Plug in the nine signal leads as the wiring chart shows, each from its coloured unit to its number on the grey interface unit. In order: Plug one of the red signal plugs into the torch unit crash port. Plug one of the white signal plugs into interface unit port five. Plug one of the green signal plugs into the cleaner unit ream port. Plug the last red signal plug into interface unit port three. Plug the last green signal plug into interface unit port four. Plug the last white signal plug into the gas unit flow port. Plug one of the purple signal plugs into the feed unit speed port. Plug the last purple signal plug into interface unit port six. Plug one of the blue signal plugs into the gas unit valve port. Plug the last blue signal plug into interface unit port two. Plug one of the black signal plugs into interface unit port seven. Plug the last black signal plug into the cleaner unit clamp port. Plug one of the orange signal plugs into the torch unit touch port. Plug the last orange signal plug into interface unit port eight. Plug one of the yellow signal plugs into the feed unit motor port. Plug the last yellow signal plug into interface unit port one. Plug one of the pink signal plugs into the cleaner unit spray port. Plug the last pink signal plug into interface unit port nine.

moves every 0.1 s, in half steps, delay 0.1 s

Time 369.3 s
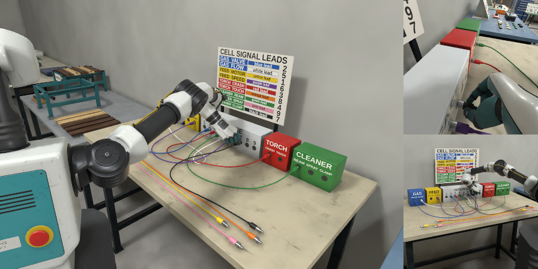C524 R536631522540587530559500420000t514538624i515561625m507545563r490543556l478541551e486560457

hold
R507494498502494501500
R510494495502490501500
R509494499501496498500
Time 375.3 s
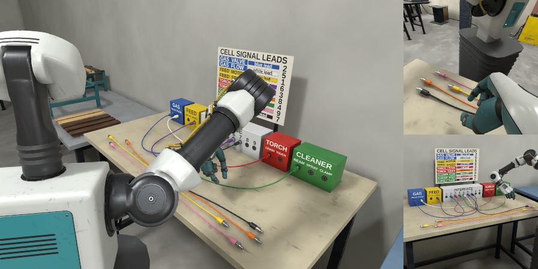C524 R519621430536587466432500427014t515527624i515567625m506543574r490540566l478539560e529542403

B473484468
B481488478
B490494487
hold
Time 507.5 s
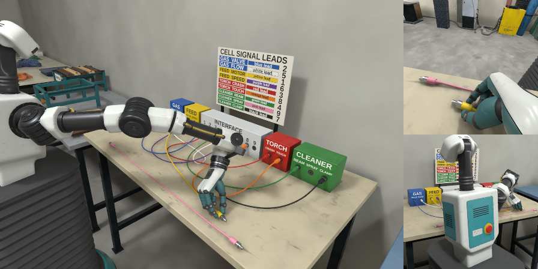C524 R511641418529586459418500443005t516533625i516560627m506544574r490540566l478538559e447569439

Rt502525490i505476489l501501497
Rm500500497r500500497
R494496498m500500497r500500497l500500498
Rm500500497r500500497l500500498
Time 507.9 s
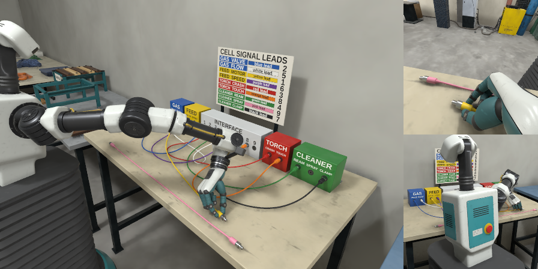C524 R511641418529586459418501443003t516534624i516558625m506544570r490540562l479540556e447569439

Rm500500497r500500497l500500498
R494494498t501522492i504479491m500500497r500500497l500501498
Rt502524491i505477490m500500497l500501498
Rt502521492i504480492m500500497r500501498l500501498
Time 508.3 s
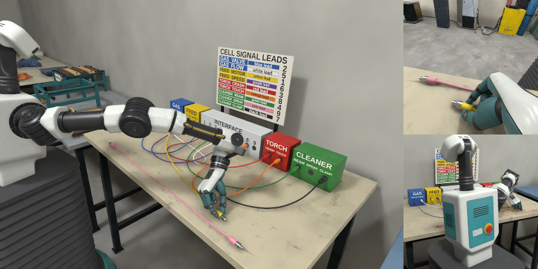C524 R511641418529586459418500443003t515534624i516558625m506544567r490540559l479540553e447569439

Rt501514495i502487495m500500497r500501498l500501498
Rt501511497i502489497m500500497
Ri499489496m500501498r500501499
R496494501i501489496l500501499
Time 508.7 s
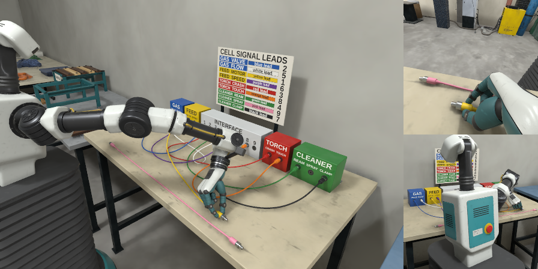C524 R511641418529586459418500443003t515534624i517559626m506544563r490541557l478541551e447569439

Rt503511497r499501499
R496494499
hold
R494488498t502512496r500502499
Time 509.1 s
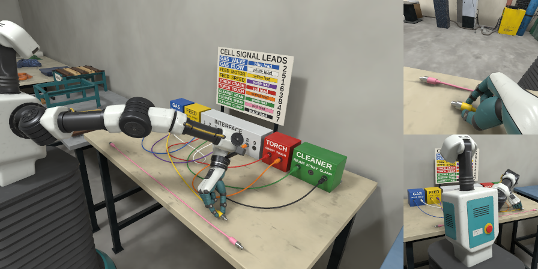C524 R511641418529586459418500443004t516533625i516558626m506545563r490542556l478542551e447569439

R494474500
R495454502500498500500
R497438509500492500500
R493436525500478500500
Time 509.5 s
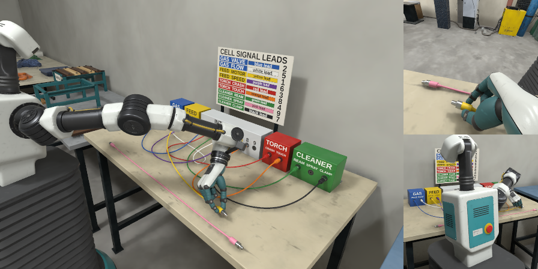C524 R511634419530586460419500441004t516533624i516558626m506545563r490543555l478542551e446564437

R491452548500456500500
R491470567500438500500
R493480578500428500500t502513496i501488496
R493482578500428500500t503515495i502486495
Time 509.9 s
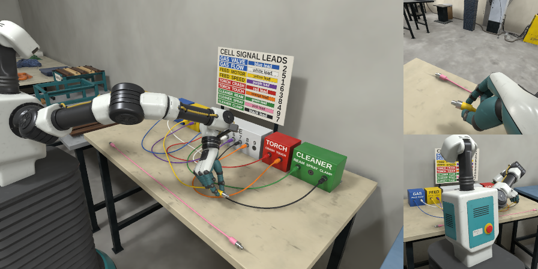C524 R511627432543587474448501414004t516533624i516558626m506545563r490543555l478542551e442554430

R495482577500430500500t503518494i503483494
R495480577500430500500t503520493i504481493
R496480575500428500500t502519493i503482493
R495482573501430498500t501512497i500488496m500500499
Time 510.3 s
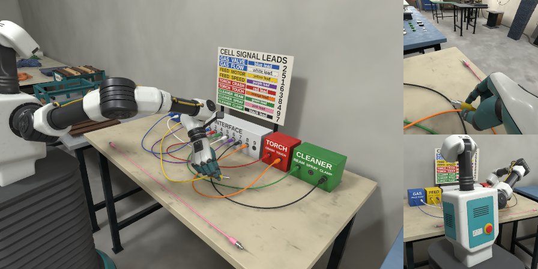C524 R511623448550587498496500400003t516534624i519558626m506545563r490543555l478542551e438550424

R498484565501440498500t502511497
R499486551501454498500i500489496
R499490527500476500500
R497496509
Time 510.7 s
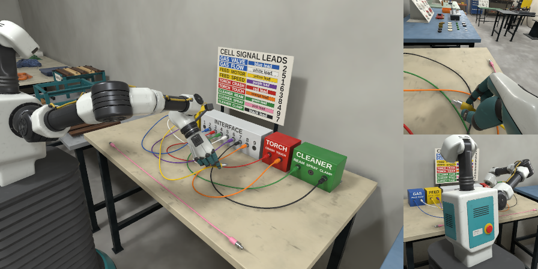C524 R511622460548586514529500404004t517533625i516558626m507545562r490543555l478542551e437551419

hold
hold
hold
B502504507
B507513521
